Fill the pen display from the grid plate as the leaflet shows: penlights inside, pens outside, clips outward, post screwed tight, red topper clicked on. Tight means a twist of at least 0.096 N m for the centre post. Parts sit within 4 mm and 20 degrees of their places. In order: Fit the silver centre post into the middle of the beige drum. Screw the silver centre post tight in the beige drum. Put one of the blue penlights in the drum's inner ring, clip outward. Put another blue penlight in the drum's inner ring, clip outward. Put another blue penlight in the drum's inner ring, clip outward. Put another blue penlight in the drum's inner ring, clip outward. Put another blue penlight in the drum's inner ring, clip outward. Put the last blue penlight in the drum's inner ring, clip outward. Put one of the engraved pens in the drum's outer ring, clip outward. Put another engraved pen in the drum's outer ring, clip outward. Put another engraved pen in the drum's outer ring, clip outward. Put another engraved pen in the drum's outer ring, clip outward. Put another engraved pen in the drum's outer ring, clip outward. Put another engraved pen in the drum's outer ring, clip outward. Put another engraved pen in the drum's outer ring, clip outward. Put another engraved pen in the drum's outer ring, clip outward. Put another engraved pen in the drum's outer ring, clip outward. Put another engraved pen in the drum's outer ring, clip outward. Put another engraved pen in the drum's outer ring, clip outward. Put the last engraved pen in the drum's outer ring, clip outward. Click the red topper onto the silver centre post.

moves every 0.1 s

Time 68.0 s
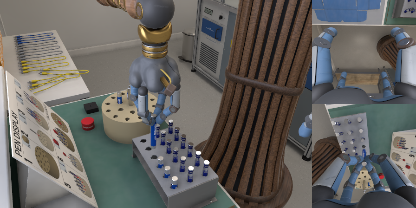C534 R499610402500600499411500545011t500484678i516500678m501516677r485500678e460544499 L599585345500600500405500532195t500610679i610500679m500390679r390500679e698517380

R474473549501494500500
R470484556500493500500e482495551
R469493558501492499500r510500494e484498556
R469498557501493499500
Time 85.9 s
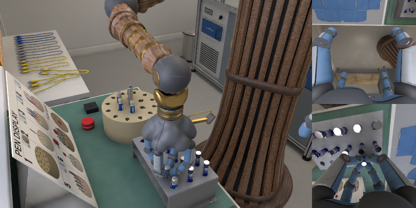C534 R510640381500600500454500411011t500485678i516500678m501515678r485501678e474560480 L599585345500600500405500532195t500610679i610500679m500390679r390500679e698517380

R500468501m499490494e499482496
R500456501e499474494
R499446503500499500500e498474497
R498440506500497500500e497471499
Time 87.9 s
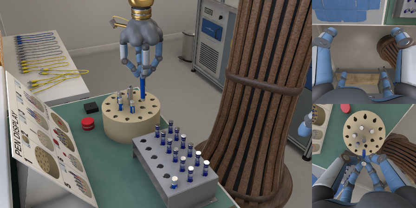C534 R490609458500600499596500527011t500484678i516500678m500515678r485500678e450547555 L599585345500600500405500532195t500610679i610500679m500390679r390500679e698517380

R499518507501496500500
R500509501
R501502500
hold
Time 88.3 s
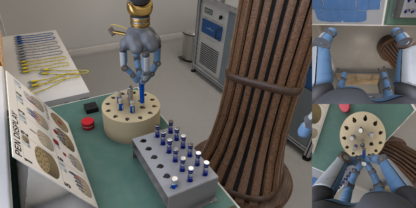C534 R489615460500600500595500531011t500484678i516500678m500515678r485500678e451551557 L599585345500600500405500532195t500610679i610500679m500390679r390500679e698517380

hold
hold
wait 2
R501499500
hold
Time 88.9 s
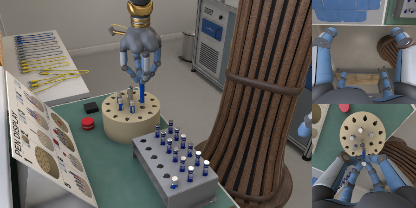C534 R490614460500600500595500530011t500484678i516500678m500515678r485500678e451550556 L599585345500600500405500532195t500610679i610500679m500390679r390500679e698517380

hold
R501502502
R501505502
R501508501
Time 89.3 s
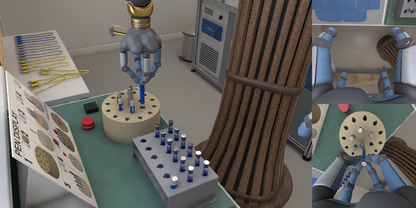C534 R490616460500600500595500530011t500484678i516500678m500515678r485500678e451551557 L599585345500600500405500532195t500610679i610500679m500390679r390500679e698517380

R501510501
R501513501
R501516500t500508496m500491495r509500495
R501520500
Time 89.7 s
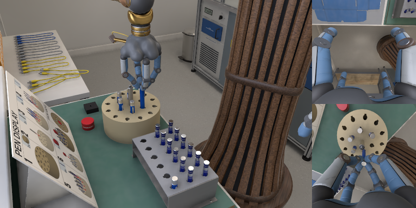C534 R490622460500600500595500530011t500485678i516500678m500515678r485500678e451555557 L599585345500600500405500532195t500610679i610500679m500390679r390500679e698517380

R501522500
R501522501e502510498
R502519501
R501514501
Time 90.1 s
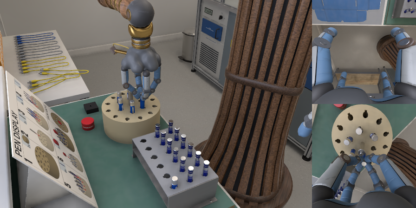C534 R490632460500600500595500530011t500485678i516500678m500516678r485501678e452560557 L599585345500600500405500532195t500610679i610500679m500390679r390500679e698517380

R501509501
hold
hold
hold
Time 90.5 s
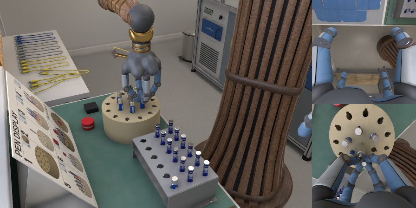C534 R490634460500600500595500530011t500485678i516500678m500516678r485501678e452561557 L599585345500600500405500532195t500610679i610500679m500390679r390500679e698517380

R501500500t500504498i494500497m500495498r505499498
Rt500501500i499500500m500499500r501500500
Rt500499500i501500500m500501500r499500500
R500498501t500498500i502500500m500502500r498500500
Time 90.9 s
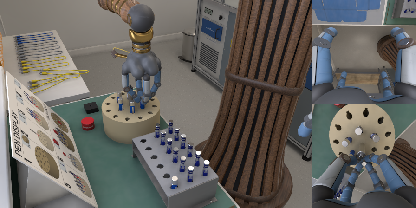C534 R490635459500600500595500530014t500483679i517500679m500517679r483501678e452561557 L599585345500600500405500532195t500610679i610500679m500390679r390500679e698517380

R500497501t500498499i502500499m500502499r498500499
R501494501t500501499i499500499m500499499r501500499
R501486501t500498500i503500500m500502500r498500500
R501476501t500497500m500503500
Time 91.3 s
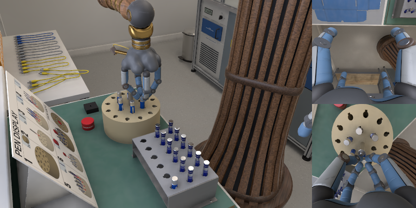C534 R490630460500600500595500530016t500482678i518500678m500518678r482501678e452560557 L599585345500600500405500532195t500610679i610500679m500390679r390500679e698517380

R501462501r497500501
R502452498m500502501e495473491
R506454482500503500500t500499501r498500501e495473473
R511462464501506500500t500499501i501500501m500501501e497479451
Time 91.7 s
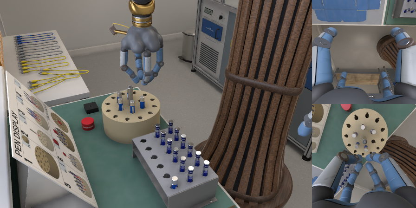C534 R491611454499600499596501527022t500479679i521500678m500521679r480501679e450550553 L599585346500600500405500532195t500610679i610500679m500390679r390500679e698517380

R515478448501509499500i501500500e501486436
R518492440500512500500
R519498438500513500500
R519498439499514500500
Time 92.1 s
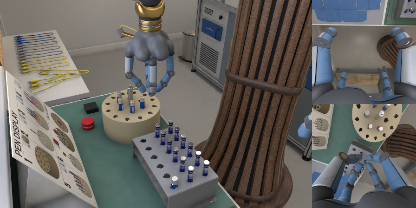C534 R498607428500600501600500510022t500479679i521500678m500521679r479501679e452546524 L599585345500600500405500532195t500610679i610500679m500390679r390500679e698518380

R519499439499514500500e518499438
R519501439499514501500e522498439
R519503439499514501500e526498440
R519507439498514500500e529501443
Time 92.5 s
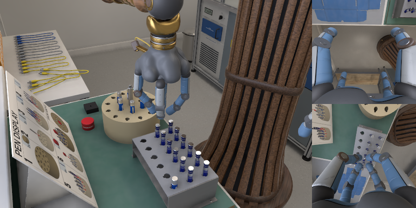C534 R506608400500600502599500488023t500479679i521500678m500521679r479501679e461544497 L599585345500600500405500532195t500610679i610500679m500390679r390500679e698517380

R518511440498514500500r499499500
R516517443498513501500
R514527451498511501500
R511535463498509501500e529515467
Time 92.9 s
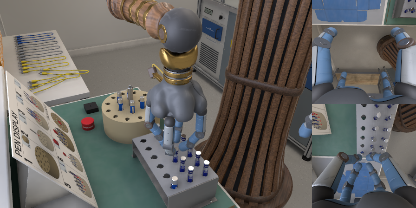C534 R513618376501600502595500470023t500479679i521500678m500521679r478500679e475548475 L599585345500600500405500532195t500610679i610500679m500390679r390500679e698517381

R505535479498506501500
R501531492
R499528500
R499526502
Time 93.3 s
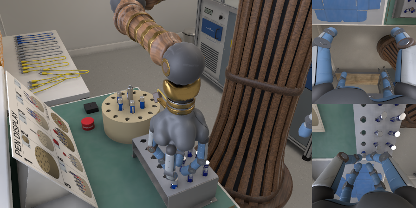C534 R514631372500600501594500467023t500479679i521500678m500521679r478500679e480554471 L599585345500600500405500532195t500610679i610500679m500390679r390500679e698517381

R499524502
R500522501
R500516501e504507498
R500509502
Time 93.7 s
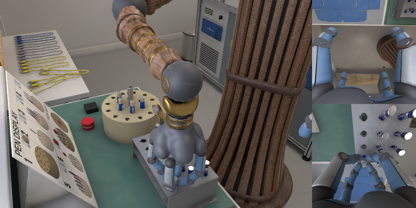C534 R514640372500600500594500467023t500479679i521500678m500521679r478500679e481559471 L599585345500600500405500532195t500610679i610500679m500390679r390500679e698517381

R500503502
hold
hold
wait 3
R499499502
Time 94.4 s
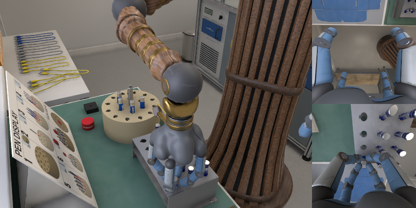C534 R514640372500600500594500467023t500479679i521500678m500521679r478500679e481560471 L599585345500600500405500532195t500610679i610500679m500390679r390500679e698517381

hold
hold
hold
Rt500505500i496500500m500495500r505500500
hold
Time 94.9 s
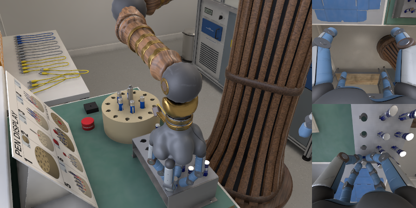C534 R514640372500600500594500467019t500481679i520500679m500520679r480500679e481560471 L599585345500600500405500532195t500610679i610500679m500390679r390500679e698517380

Rt500506500i496500501m500494500r506500500
Ri495500500m500495499r505500499
Rt500502499i499500499m500497499r502500499
Rt500504497i495500496m499493496r506500496
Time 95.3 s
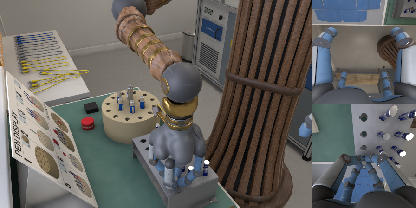C534 R514640372500600500594500467013t500484679i517500679m500517680r484500679e481560471 L599585345500600500405500532195t500610679i610500679m500390679r390500679e698517381

Rt500508495i491500494m500488493r510500494
Ri489500494m500487492r512500493
R500493502i490500495m500488493r511501494
R500481502i491500495
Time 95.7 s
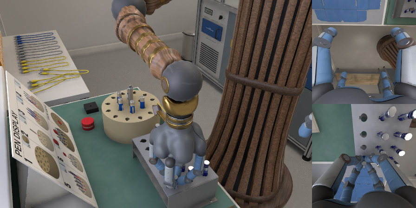C534 R514638372500600500594500467011t500485679i516500678m500515678r485499678e481559471 L599585345500600500405500532195t500610679i610500679m500390679r390500679e698517381

R499465501t500508496
R499451501r510501495e499474495
R499441505500502500500e497470497
R498436510500505500500e494469502
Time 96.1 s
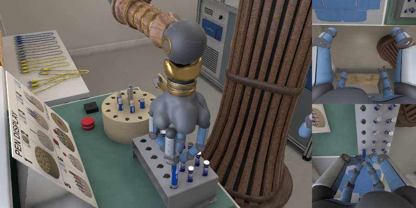C534 R514616373500600499593500464011t500485679i516500678m500515679r485500678e479549472 L599585345500600500405500532195t500610679i610500679m500390679r390500679e698517381

R494444521501514500500e488473512
R489459537501528499500e480485523
R486473547500538499500e474493533
R486485550501541499500e475500536
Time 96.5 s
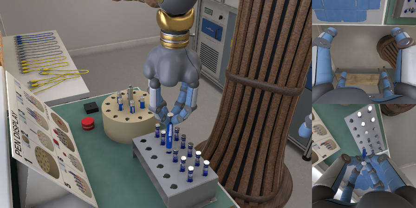C534 R509600389499600499569499427011t500485679i516500678m500515679r485500678e469540483 L599585345500600500405500532195t500610679i610500679m500390679r390500679e698517380

R486491550501542499500e477502536
R486495550501542499500e479502537
R486498551502543499500t500508495i492500496e480507540
R486497551501544499500e482503541
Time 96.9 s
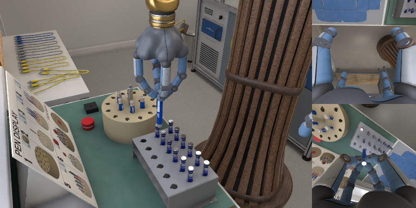C534 R503597411499600499510499401011t500485678i516500678m500516679r485500678e459541502 L599585345500600500405500532195t500610679i610500679m500390679r390500679e698517381

R486500553501545499500e483497544
R485500554501546499500e484485549
R485500556501546499500e487485551
R485500557501547499500e489495554
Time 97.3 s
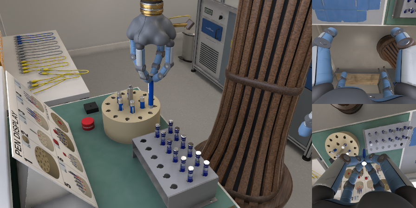C534 R497598435499600499443499418011t500485678i516500678m500516679r485500678e451536525 L599585345500600500405500532195t500610679i610500679m500390679r390500679e698517380

R485502558501549499500e492502556
R484502558501550499500e495500560
R484506559501550499500e499502561
R486513554501545499500e502508557
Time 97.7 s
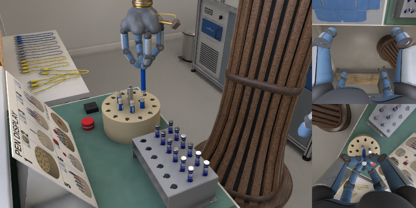C534 R490600460499600499402499480011t500485678i516500678m500516679r485500678e450537553 L599585345500600500405500532195t500610679i610500679m500390679r390500679e698518380

R489525544501534499500e505515546
R493532531501522499500e505520532
R497528515501510500500
R500520503
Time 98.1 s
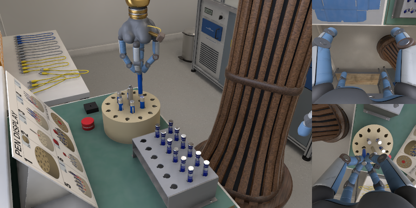C534 R487613471500600500400500508011t500485678i516500678m500516679r485500678e452544569 L599585345500600500405500532195t500610679i610500679m500390679r390500679e698517380

R501510500i493499497m500487493
hold
hold
hold
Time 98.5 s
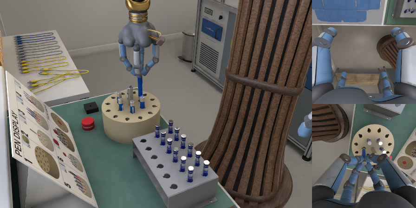C534 R487614471500600500400500507011t500485678i516500678m501515679r485500678e452546569 L599585345500600500405500532195t500610679i610500679m500390679r390500679e698517380

hold
hold
R502499500
R502499500
hold
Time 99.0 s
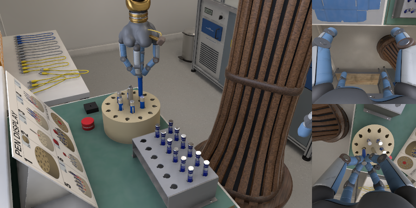C534 R488614471500600500400500507011t500485678i516500678m501515679r485500678e452546569 L599585345500600500405500532195t500610679i610500679m500390679r390500679e698517380

hold
R501502500
R501505499
R501508499
R501509500
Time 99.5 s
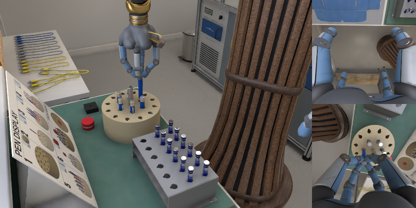C534 R488616470500600500400500507011t500485678i516500678m501515679r485500678e452547568 L599585345500600500405500532195t500610679i610500679m500390679r390500679e698517380

R501512501
R501516502
R501520502e501510499
R501523501e501511498
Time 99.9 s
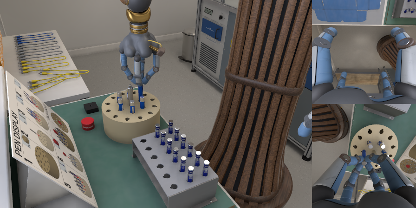C534 R488624471500600500400500507011t500485678i516500678m501515679r485500678e452551569 L599585345500600500405500532195t500610679i610500679m500390679r390500679e698517380

R501522501e501513500
R501519501e501512499
R502514501
R501508501
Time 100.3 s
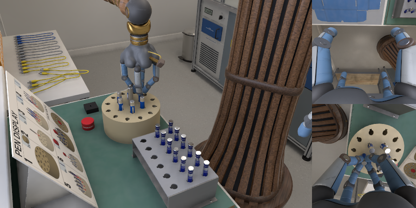C534 R488633471500600500400500507011t500485678i516500678m501515679r485500678e453556569 L599585345500600500405500532195t500610679i610500679m500390679r390500679e698518380

R501503501
hold
hold
hold
R501500501t500504497i496500498m500493496r505500497
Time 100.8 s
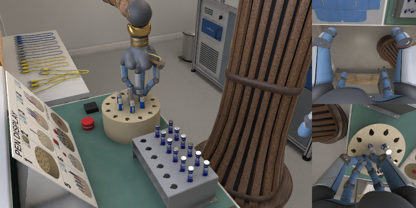C534 R488634471500600500400500507011t500485678i516500678m501515679r485500678e453557569 L599585345500600500405500532195t500610679i610500679m500390679r390500679e698518380

Rt500499500i499500500m500499500r501500500
Ri501500500m500501500r499500500
R501498500t500499500i502500500m500502500r498500500
R501497500t500498500i502500500m500502500r498500500
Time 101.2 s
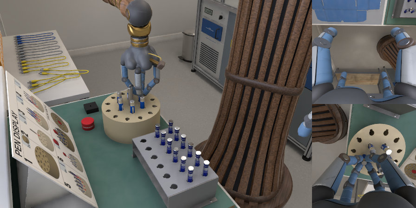C534 R488634471500600500400500507015t500483678i518500678m501517679r483499678e453557569 L599585345500600500405500532195t500610679i610500679m500390679r390500679e698518380

R500495501t500501500i500500499m500499500r501500500
R501485501t500497500i503500500m500503500r497500500
R501473501i502500500
R501459500m500504500r496501500e496476496
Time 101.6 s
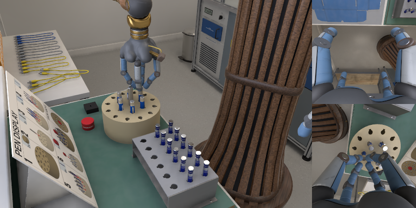C534 R488625471500600500400500507020t500480678i520500678m501520679r481499678e453554569 L599585345500600500405500532195t500610679i610500679m500390679r390500679e698518380

R502450497500498500500t500498500i501500500e495469492
R508455478500486500500
R516467456501472500500i501500501
R520482441501461500500
